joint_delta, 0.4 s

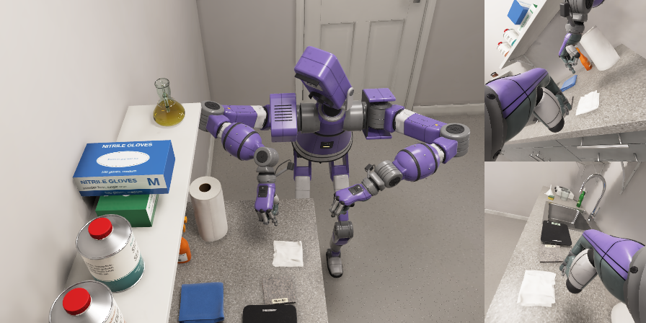R joints -8 118 47 123 68 -59 93, 540 -233 151, 22 24 -95, 92 -37 12, 0, tips 21 44 80, 17 48 124, 6 44 74, -10 41 67. L joints 136 45 -100 112 -76 24 173, 513 -31 150, 20 -40 -89, -30 84 -44, 0, tips 21 -44 81, 18 -47 124, 6 -44 74, -10 -40 66. Torso joints 377. Camera 1507 -228 1342, -73 -7 -68, -3 100 -7

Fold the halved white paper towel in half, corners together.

R562488505536537439483500t500500500i500501500m500500500r500500500 L763527248570651408502500t501500500i500500500m500500501r500500500
